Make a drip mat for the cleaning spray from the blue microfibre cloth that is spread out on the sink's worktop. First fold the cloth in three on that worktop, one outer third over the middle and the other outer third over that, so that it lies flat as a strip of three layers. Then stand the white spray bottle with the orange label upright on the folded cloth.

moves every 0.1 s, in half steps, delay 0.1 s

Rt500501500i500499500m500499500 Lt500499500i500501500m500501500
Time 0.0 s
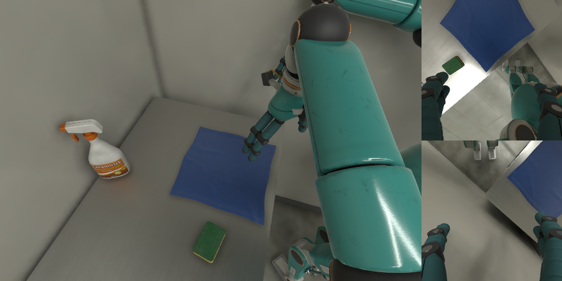C553 R568610404501600499411500454126t500425646i512574647m488574647e638566386 L534597323501600500588500547126t500575645i512426647m488426647e536558251

R498500492500496500500t500509500i500491500m500491500 L495516499503496501500t500491500i500509500m500509500
R492500479500492500500t500512500i500488500m500488500 L488538496507492503500t500488500i500512500m500512500
R486508464500486500500t500511500i500489500m500489500 L478564495510486505500t500489500i500511500m500511500
R481520458498480501500t500508499i500490499m500490499 L471584499512480509500t500491500i500511500m500511500e479542466
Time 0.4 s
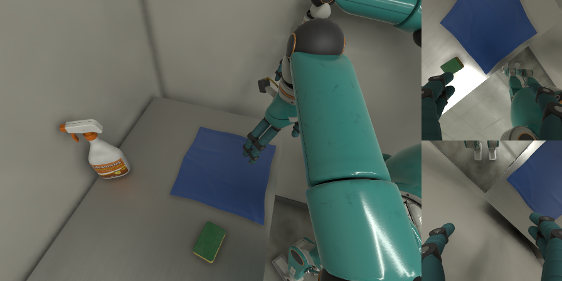C553 R566610400501600499414500449109t500436646i512562647m488562647e638565385 L531605323498600504585499552110t500564646i512437647m488437647e532564247

R480532456498478501500t500507500i500489500m500489500 L467592508514478508500t500493500i500511500m500511500e497524472
R484538458498478501500t500506500i500489500m500489500 L465590519513478506500t500494500i500511500m500511500e503510482
R484542463499480503500t500506500i500488500m500488500 L464586529512478504500t500494500i500511500m500511500
R485544467499480503500t500507500i500489500m500489500 L461584540509478504500t500494500i500511500m500511500
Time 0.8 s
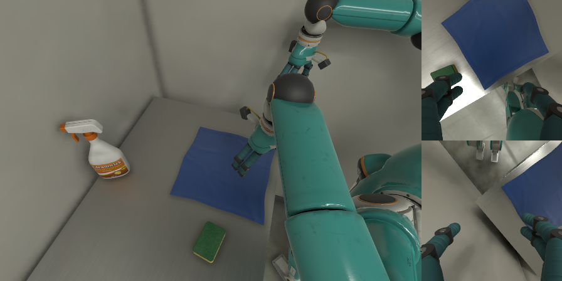C553 R563618391500600498423499436089t500444646i512550647m488550647e637567386 L524624326492599513576498565089t500556646i512450647m488450647e531568244

R485546467498478501500t500508500i500489500m500489500 L459578553508480502500t500493500i500511500m500511500
R486548469498478501500t500508500i500488500m500488500 L460570561507480503500t500492500i500511500m500511500
R489542474498480501500t500508500i500488500m500488500e493510500 L465556558505482501500t500491500i500512500m500512500e407610556
R493534481498484501500t500509500i500488500m500488500 L472540550502484499500t500491500i500512500m500512500e409642557
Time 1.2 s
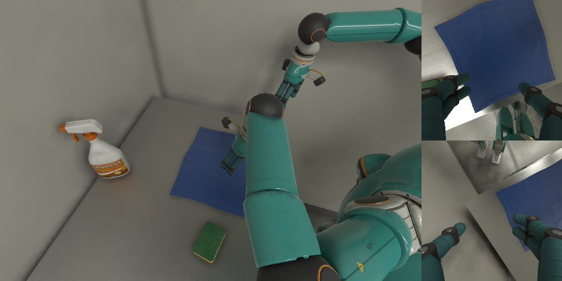C553 R560628385499600497435497424067t500453646i512536647m488536647e635570386 L516640338490598515566495575068t500547646i512462647m488462647e516582254

R492528484500488500500t500509500i500489500m500489500 L477528544502486499500t500491500i500512500m500512500e433630559
R494530487500490500500t500509500i500495500m500495500 L479528543499488498500t500491500i500506500m500506500e456598559
R493532485499486503500t500512500i500495500m500495500 L473530556499486498500t500489500i500506500m500506500
R492546479498480501500t500512500 L468538575495482496500t500488500
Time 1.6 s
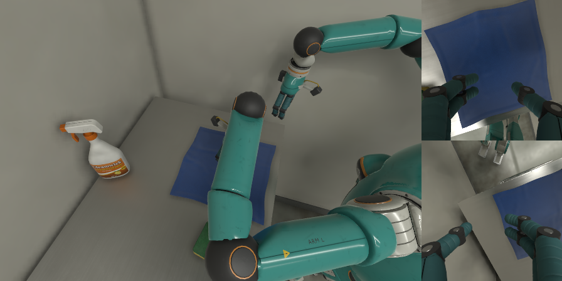C553 R558635381499600497442497418047t500464646i512527647m488527647e634573387 L511646348490598514558494581047t500537646i512473647m488473647e504605268

R489550478498478501500t500502499i500497499m500497499e488518500 L466536586492478495500t500498499i500503499m500503499e484562610
R490556480498478501500t500509498i500491498m500491498 L465536589490478495500t500490498i500509498m500509498e495534608
R495554484499480503500t500502500i500499500m500499500 L465532589489478493500t500498500i500501500m500501500e504510607
R495560484500478500500t500510498i500495499m500495499 L466532591486478492500t500490498i500505499m500505499e512502609
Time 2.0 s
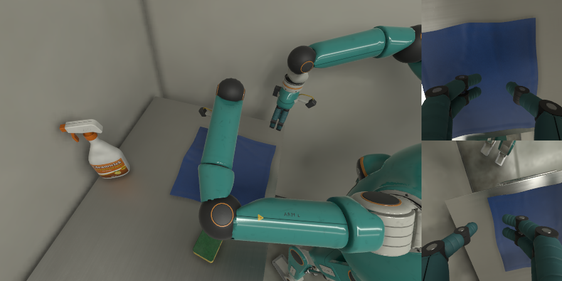C553 R557646377498600496456495410032t500473645i512521646m488521646e631578388 L503654367494600505544498590031t500527645i512479646m488479646e503614292

R494558487500478500500t500501501i500504501m500504501 L462528593486480492500t500499501i500496501m500496501e521494613
R495556491498480501500 L460526592487480494500
R499552494498488501500 L465526582491486496500t500502501
R500544496 L471524569
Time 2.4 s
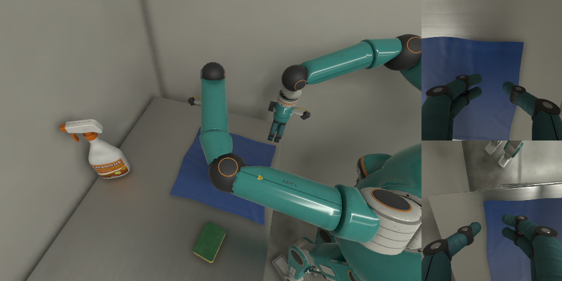C553 R556658375499600495469495405033t500474646i512524647m488524647e629584388 L496660386499600494531506595033t500526646i512476647m488476647e509614317

R499532498 L476518549
R499522498 L482516532
R499514498 L489510516
L494504506
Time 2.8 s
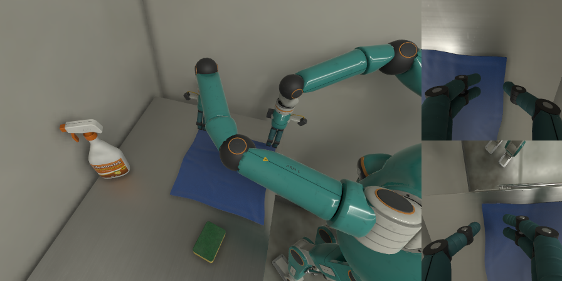C553 R556663374499600495469495405034t500474646i512525647m488525647e628587389 L492663394499600494531506595034t500526646i512475647m488475647e514614326

hold
R500498500
hold
hold
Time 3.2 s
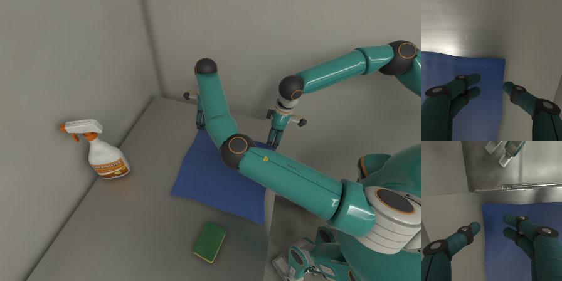C553 R555663374499600495469495405034t500474646i512525647m488525647e628587389 L492663394498600495531506595034t500526646i512475647m488475647e514614326

R498522501 L496520509
R495542503 L494540518
R495550503 L498548515
R498540504e495516499 L498542508
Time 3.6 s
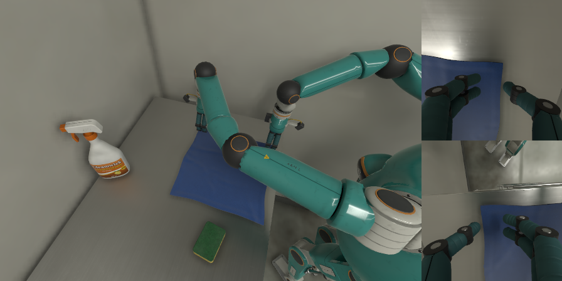C553 R555670375499600495469495405034t500474646i512525647m488525647e627592389 L491670396499600495531506595034t500526646i512475647m488475647e516617329

R500532500 L499534503
R502522499 L500524500
R500512500 L498512501
hold
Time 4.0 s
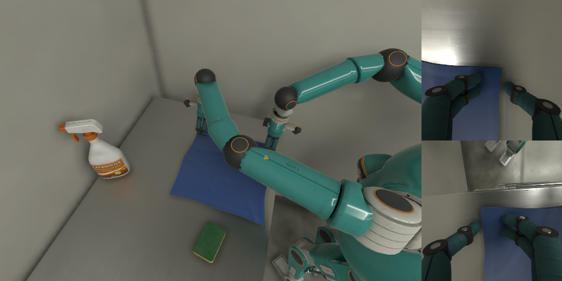C553 R555674375498600495469495405034t500474645i512525647m488525647e626593389 L491675397498600495531505595034t500526646i512475647m488475647e516619329

R500512500
hold
Rt500504500i500496500m500496500 Lt500496500i500504500m500504500
Rt500505500i500495500m500495500 L498506501t500495500i500505500m500505500
L498510501t500495500i500505500m500505500
Rt500505500i500495500m500495500 Lt500495500i500505500m500505500
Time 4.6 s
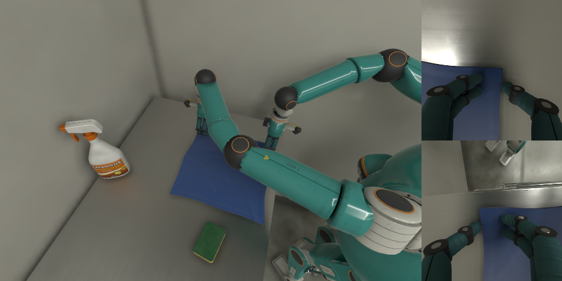C553 R555674375498600495469495405029t500476645i512522646m488522646e626593389 L491675397498600495531505595027t500523646i512479647m488478647e517620329

Rt500505500i500496500m500495500 Lt500495500i500505500m500505500
Rt500505500i500496500 Lt500495500i500505500m500505500
Rt500505500i500496500m500496500 Lt500495500i500505500m500505500
Rt500505500i500496500m500496500 Lt500495500i500505500m500505500
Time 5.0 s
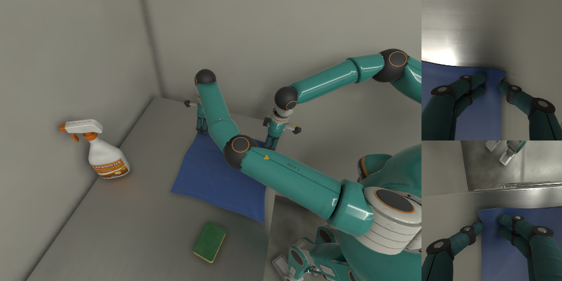C553 R555674375498600496469495405022t500479646i512518646m488517646e626593389 L491675397498600495531505595019t500519646i512483647m488483647e517620330

Rt500505500i500496501m500496501 Lt500495500i500505500m500505500
Rt500506500i500496501m500496501 Lt500495500i500505500m500505500
Ri500496500m500495500 Lt500495500i500505500m500505500
Rt500506500i500495500m500495500 Lt500495500i500505500m500505500
